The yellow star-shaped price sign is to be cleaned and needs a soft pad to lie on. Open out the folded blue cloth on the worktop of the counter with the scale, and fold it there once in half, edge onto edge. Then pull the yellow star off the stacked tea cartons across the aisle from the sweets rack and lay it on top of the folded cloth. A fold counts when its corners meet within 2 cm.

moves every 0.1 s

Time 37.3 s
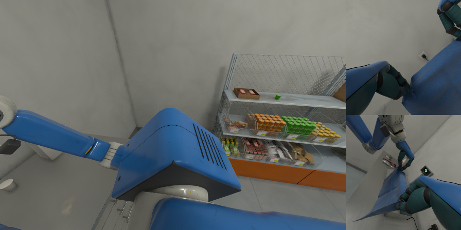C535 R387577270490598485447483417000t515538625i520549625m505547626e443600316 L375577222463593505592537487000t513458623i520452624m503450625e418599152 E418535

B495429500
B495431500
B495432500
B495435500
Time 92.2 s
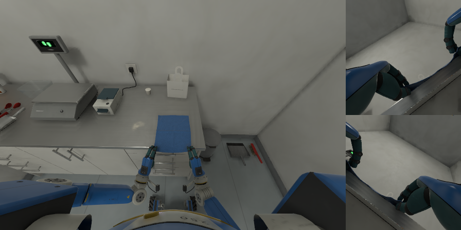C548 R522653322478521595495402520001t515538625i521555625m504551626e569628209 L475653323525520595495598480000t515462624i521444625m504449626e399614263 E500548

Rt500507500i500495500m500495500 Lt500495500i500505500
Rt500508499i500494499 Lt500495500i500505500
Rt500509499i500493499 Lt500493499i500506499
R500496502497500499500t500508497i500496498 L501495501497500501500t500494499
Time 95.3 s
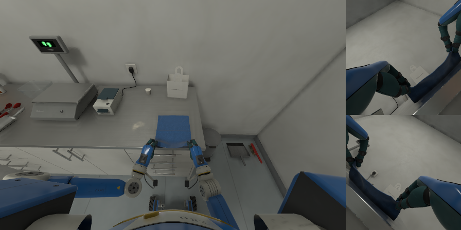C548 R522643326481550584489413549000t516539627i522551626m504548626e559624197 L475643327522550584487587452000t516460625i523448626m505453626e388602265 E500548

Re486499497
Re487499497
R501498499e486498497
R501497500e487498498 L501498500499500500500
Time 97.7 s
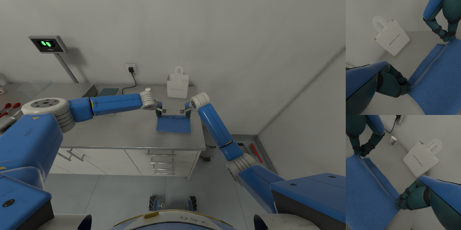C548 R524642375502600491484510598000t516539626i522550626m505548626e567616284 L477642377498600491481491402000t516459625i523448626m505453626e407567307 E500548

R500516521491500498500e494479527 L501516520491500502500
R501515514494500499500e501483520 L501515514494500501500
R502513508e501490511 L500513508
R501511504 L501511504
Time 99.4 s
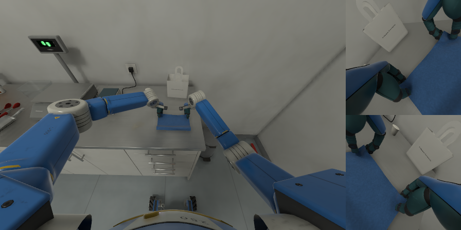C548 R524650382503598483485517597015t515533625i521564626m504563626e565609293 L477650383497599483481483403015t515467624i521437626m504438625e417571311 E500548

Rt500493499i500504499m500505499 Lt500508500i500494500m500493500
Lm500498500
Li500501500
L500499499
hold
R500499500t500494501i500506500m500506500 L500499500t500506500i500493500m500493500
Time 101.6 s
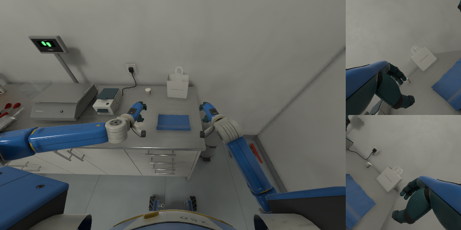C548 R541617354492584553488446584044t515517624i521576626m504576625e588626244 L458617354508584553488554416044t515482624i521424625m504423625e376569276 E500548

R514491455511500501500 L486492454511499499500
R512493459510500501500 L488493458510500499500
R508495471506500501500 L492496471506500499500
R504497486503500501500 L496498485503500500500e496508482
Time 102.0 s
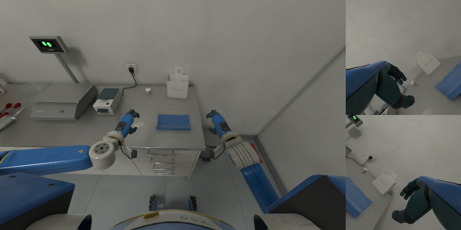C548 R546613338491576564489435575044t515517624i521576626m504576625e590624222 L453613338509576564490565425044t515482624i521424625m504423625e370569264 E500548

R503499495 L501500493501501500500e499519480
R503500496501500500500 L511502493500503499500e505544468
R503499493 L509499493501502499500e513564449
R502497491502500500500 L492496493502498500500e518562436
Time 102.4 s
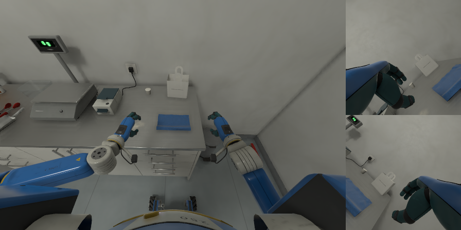C548 R547613335491575565489434574044t515517624i521576626m504576625e591623217 L456613335512575565488566425044t515482624i521424625m504423625e372586248 E500548

L485496495502497501500e513534454
L492498497502498501500
L499499501
hold
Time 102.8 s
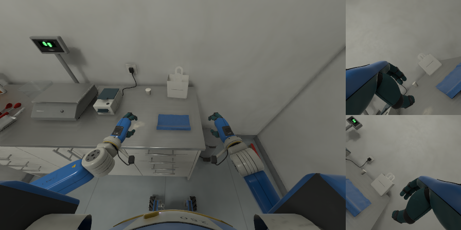C548 R547613335491574566489433573044t515517624i521576626m504576625e590623217 L452613335509574566490567427044t515482624i521424625m504423625e375595238 E500548

hold
hold
R501498497
R501499497
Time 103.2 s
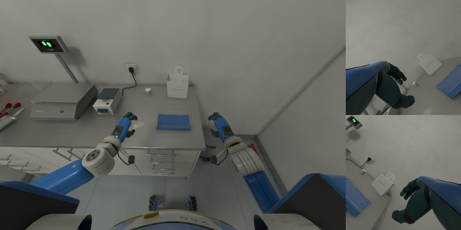C548 R547613335491574566489433573044t515517624i521576626m504576625e590623216 L452613335509574567490567427044t515482624i521424625m504423625e375595237 E500548

hold
hold
hold
hold
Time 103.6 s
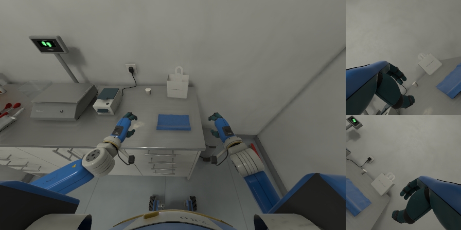C548 R547613335491574566489433573044t515517624i521576626m504576625e590623215 L452613335509574566490567427044t515482624i521424625m504423625e375595237 E500548

B499500502
B497501507
B495503513
B492504520
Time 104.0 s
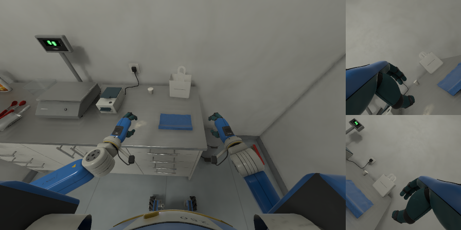C548 R547613335491574566489433574044t515517624i521576626m504576625e590623215 L452613335509574566490567426044t515482624i521424625m504423625e375595238 E500548

B489505528
B486506534
B483507541
B480508547
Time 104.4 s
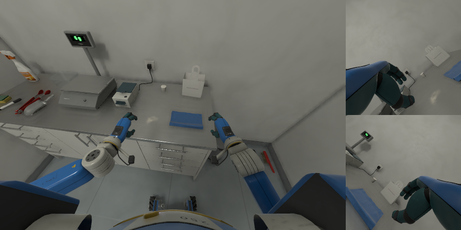C548 R547613334491574566489433573044t515517624i521576626m504576625e590623215 L452613334509574566490567426044t515482624i521424625m504423625e376594240 E500548

B478509552
B476509558
B474510563
B472511568
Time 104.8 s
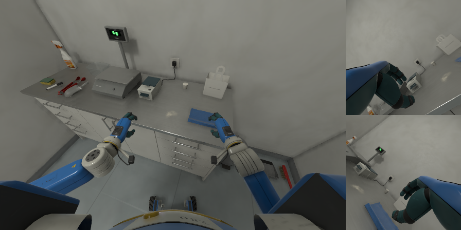C548 R547613334491574566489433573044t515517624i521576626m504576625e591623214 L452613334509574566490567426044t515482624i521424625m504423625e377594241 E500548

B471511571
B469511575
B467512578
B466513581
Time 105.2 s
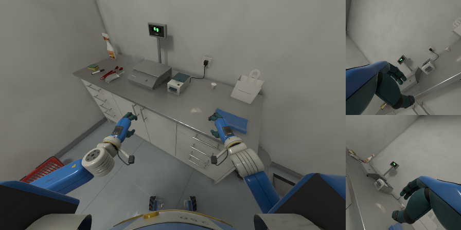C548 R547613334491574566489433574044t515517624i521576626m504576625e591623214 L452613334509574566490567426044t515482624i521424625m504423625e377594243 E500548

B466513583
B466513583
B464513586
B464513586
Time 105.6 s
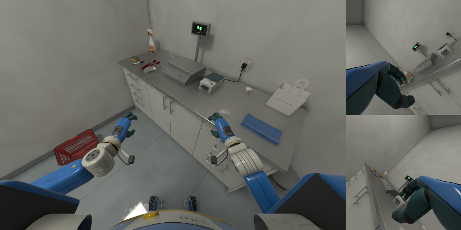C548 R547613334491574566489433574044t515517624i521576626m504576625e591623214 L452613334509574566490567426044t515482624i521424625m504423625e377594243 E500548

B465513585
B465513584
B465513583
B467512579
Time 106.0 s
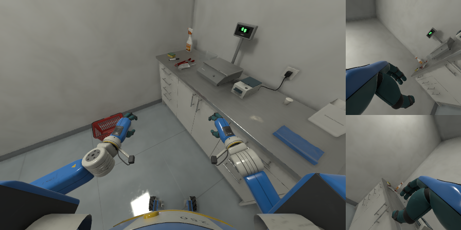C548 R548613335491574566489433573044t515517624i521576626m504576625e592623215 L452613335509574566490567427044t515482624i521424625m504423625e378594243 E500548

B468512577
B469511575
B470511572
B472511567
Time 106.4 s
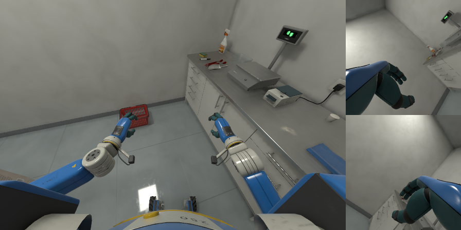C548 R548613335491574566489433573044t515517624i521576626m504576625e591623215 L452613335509574566490567427044t515482624i521424625m504423625e377595242 E500548

B474510562
B477509556
B479508551
B482508545
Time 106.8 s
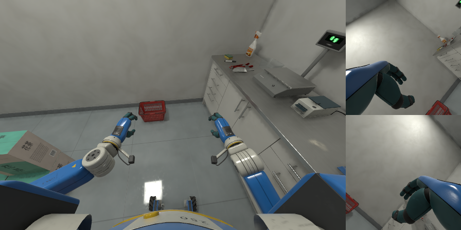C548 R548613335491574566489433573044t515517624i521576626m504576625e591623215 L452613335509574567490567427044t515482624i521424625m504423625e377595241 E500548

B484507540
B487506533
B489504527
B492503520
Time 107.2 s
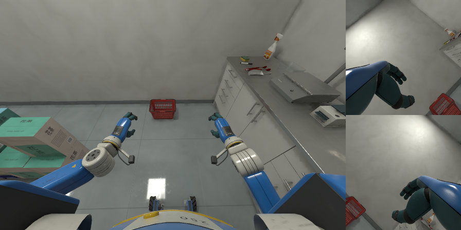C548 R548613335491574566489433573044t515517624i521576626m504576625e591623216 L452613335509574567490567427044t515482624i521424625m504423625e376595239 E500548

B495502513
hold
hold
hold
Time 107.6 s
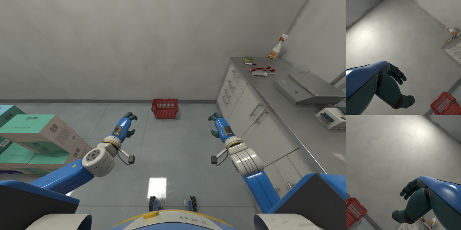C548 R547613335491574566489433573044t515517624i521576626m504576625e590623216 L452613335509574567490567427044t515482624i521424625m504423625e376595237 E500548

L501499499
hold
hold
hold
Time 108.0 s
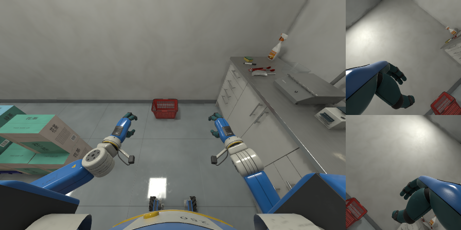C548 R547613335491574566489433573044t515517624i521576626m504576625e590623216 L452613335509574567490567427044t515482624i521424625m504423625e375595237 E500548

hold
E501500
E512497
E535489
E567479
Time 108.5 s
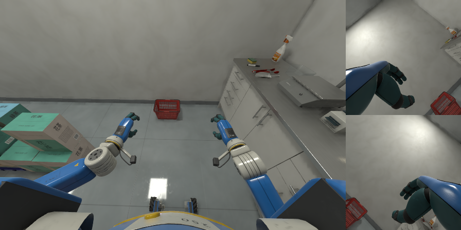C548 R552613332494574567493433574044t515517624i521576626m504576625e589623211 L457613336512574566486567427044t515482624i521424625m504423625e376595243 E503547

E599468
E625460
E643454
E650452
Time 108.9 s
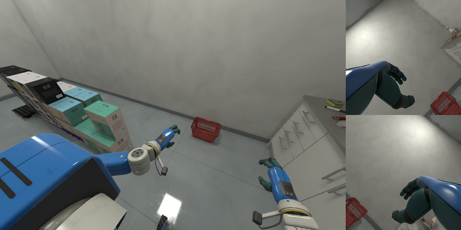C539 R594617295526574562528433569044t515517624i521576626m504576625e570627170 L512616343542574553454567442044t515482624i521424625m504423625e396598298 E530538

E646453
E631458
E606466
E573477
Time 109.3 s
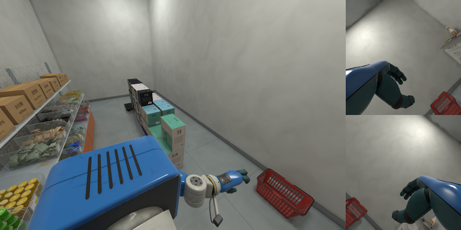C528 R615621231556574537561433542044t515517624i521576626m504576625e526631140 L573621316564574521430567477044t515482624i521424625m504423625e452602342 E564528

hold
hold
hold
hold
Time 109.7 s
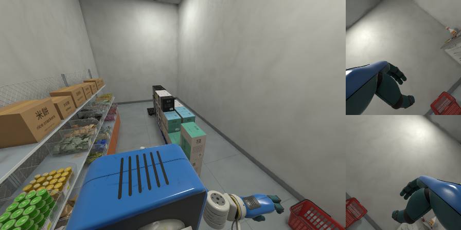C525 R614622215560574529566433533044t515517624i521576626m504576625e514632137 L584622305566574512427567487044t515482624i521424625m504423625e468603348 E572525

hold
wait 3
B500503500
B500507500
B500510500
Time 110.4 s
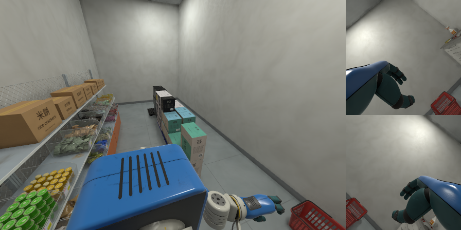C525 R614622215560574530567433533044t515517624i521576626m504576625e514632138 L584621306566574512427567487044t515482624i521424625m504423625e468603349 E572525

B500513500
B501517500
B501521500
B500524500
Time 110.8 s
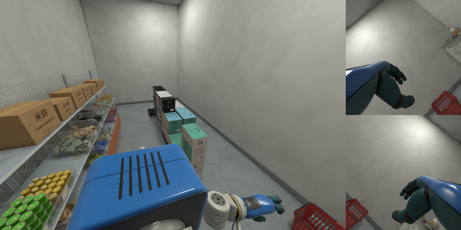C525 R614622215560574530567433533044t515517624i521576626m504576625e514632138 L584621306566574512427567487044t515482624i521424625m504423625e468603349 E572525

B500527500
B501530500
B501534500
B501537500
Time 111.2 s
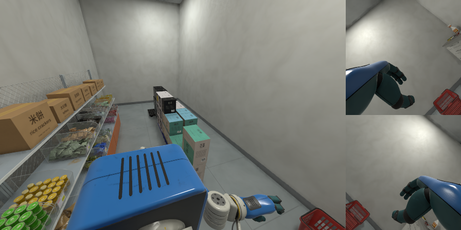C525 R614622215560574530566433533044t515517624i521576626m504576625e514632138 L584621306566574512427567487044t515482624i521424625m504423625e468603349 E572525

B501540500
B501543500
B500546500
B501549500
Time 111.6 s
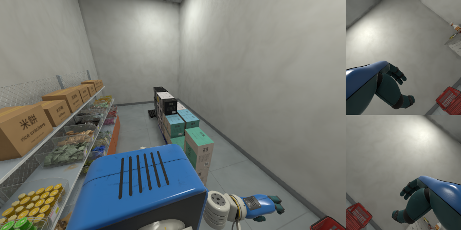C525 R614622215560574530567433533044t515517624i521576626m504576625e513632138 L584622306566574512427567487044t515482624i521424625m504423625e468603349 E572525

B501551500
B501554500
B501556499
B501558499
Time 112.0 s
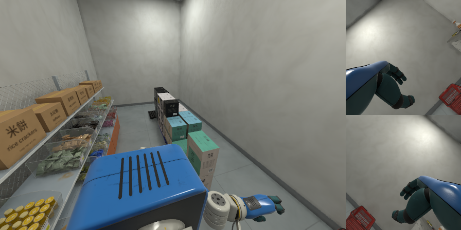C525 R614622215560574529567433533044t515517624i521576626m504576625e514632137 L584622305566574512427567487044t515482624i521424625m504423625e468603348 E572525

B501561500
B501563500
B502565500
B502568500
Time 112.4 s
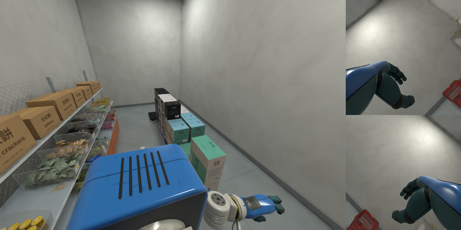C525 R614622215560574530566433533044t515517624i521576626m504576625e514632138 L584621305566574512427567487044t515482624i521424625m504423625e468603349 E572525

B501569500
B501571500
B501572500
B502573500
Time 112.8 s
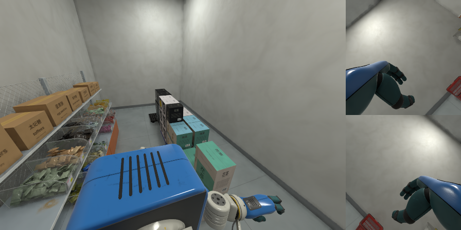C525 R614622215560574529566433533044t515517624i521576626m504576625e514632137 L584622305566574512427567487044t515482624i521424625m504423625e468603348 E572525

B502574500
B501575500
B501575500
B502576499
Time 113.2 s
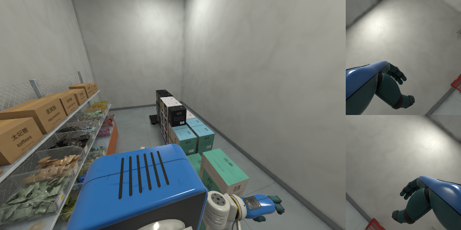C525 R614622215560574529567433533044t515517624i521576626m504576625e514632137 L584622305566574512427567487044t515482624i521424625m504423625e468603348 E572525

B502576499
B501577500
B501578500
B502577500
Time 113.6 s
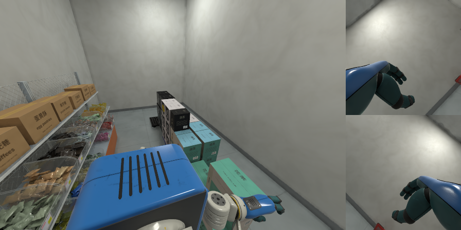C525 R614622215560574529567433533044t515517624i521576626m504576625e514632138 L584622305566574512427567487044t515482624i521424625m504423625e468603349 E572525

B502576500
B501577500
B501576500
B502576500
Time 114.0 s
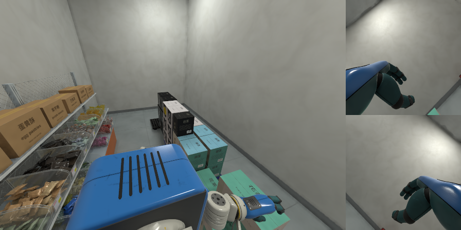C525 R614622215560574529567433533044t515517624i521576626m504576625e514632137 L584622305566574512427567487044t515482624i521424625m504423625e468603348 E572525

B502574500
B501573500
B501572500
B501571499
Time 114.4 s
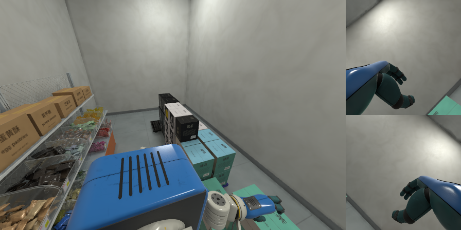C525 R614622215560574529566433533044t515517624i521576626m504576625e514632137 L584622305566574512427567487044t515482624i521424625m504423625e468603348 E572525

B502569499
B502568500
B501566500
B501564500
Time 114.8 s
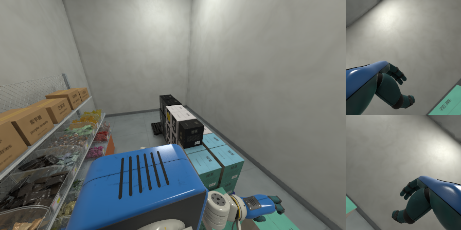C525 R614622215560574529567433533044t515517624i521576626m504576625e514632137 L584622305566574512427567487044t515482624i521424625m504423625e468603348 E572525

B501562500
B501560500
B501556500
B501555500
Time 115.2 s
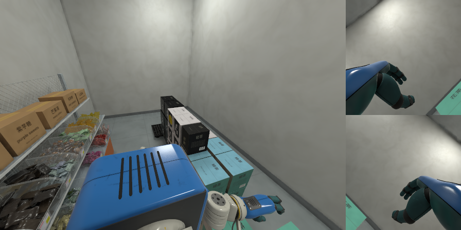C526 R614621214560574529566433533044t515517624i521576626m504576625e514632136 L584622305566574512427567487044t515482624i521424625m504423625e468603347 E572525

B501553500
B501550500
B501546500
B501543500
